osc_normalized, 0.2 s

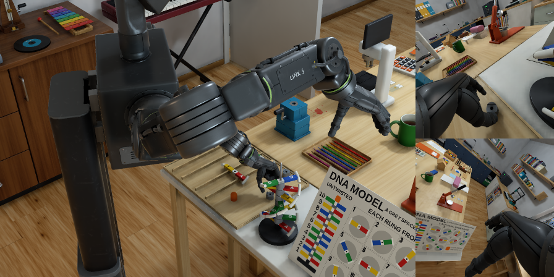R 461 -274 607, 0 0 -100, 100 0 0, 81, tips 13 -10 103, 18 89 104, 3 89 105, -11 90 102, -24 88 86. L 435 214 54, 8 -31 -95, -97 -25 0, 28, tips 12 -12 104, 12 -67 105, 5 -36 62, -8 -33 55, -18 -33 50. Base. Camera 28 -1148 1266, 12 80 -58, 98 -18 -4

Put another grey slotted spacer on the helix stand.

[0.000, 0.000, 0.000, 0.000, 0.000, 0.000, -1.00, 0.000, 0.000, 0.000, 0.000, 0.000, 0.000, 0.000, 0.000, 0.000, 0.000, 0.000, 0.000, 0.000, 0.000, 0.000, -0.001, 0.002, -0.030, -0.001, 0.001, 0.007, 0.36, 0.000, -0.015, 0.000, 0.001, 0.017, 0.000, 0.000, 0.000, 0.000, 0.000, 0.000, 0.000, 0.000, 0.000, 0.000, 0.000, 0.000, 0.000]
